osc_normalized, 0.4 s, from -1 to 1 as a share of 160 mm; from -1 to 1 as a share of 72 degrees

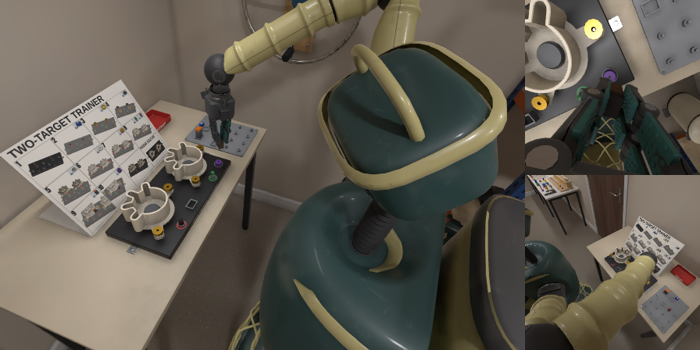R 567 -279 155, 0 1 -100, -52 -86 -1, 17. Base. Camera 101 324 737, 31 -64 -70, -85 -51 9

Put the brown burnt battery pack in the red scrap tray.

[0.181, -0.426, -0.036, 0.002, 0.003, 0.198, 1.00, 0.000, 0.000, 0.000]
